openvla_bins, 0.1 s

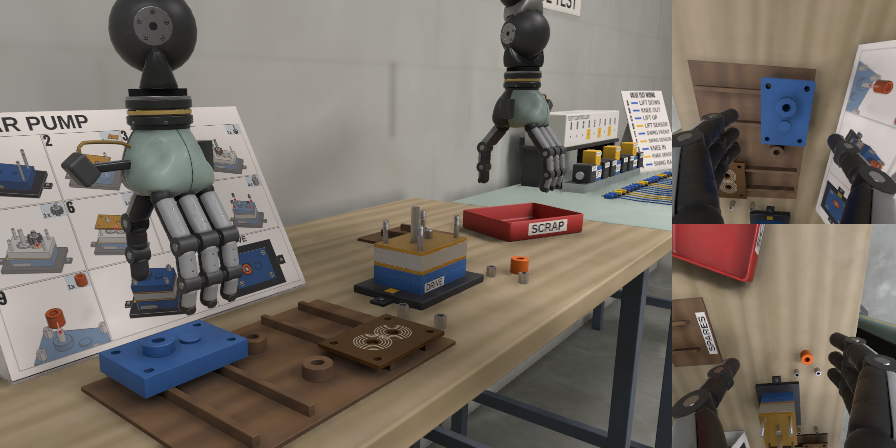R 308 -80 1030, 0 98 21, 74 14 -65, 103, tips 0 -61 145, 23 59 147, 0 59 147, -23 59 147. L -162 53 597, 1 98 21, -74 -13 66, 102, tips 0 61 145, 23 -59 147, 0 -59 146, -23 -59 146. Base. Camera 287, -1 -98 -21

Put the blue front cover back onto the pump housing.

128 128 128 128 128 128 209 128 128 128 128 128 128 128 128 128 128 128 128 128 133 129 128 128 128 208 128 128 128 128 128 128 128 128 128 128 128 128 128 128 128
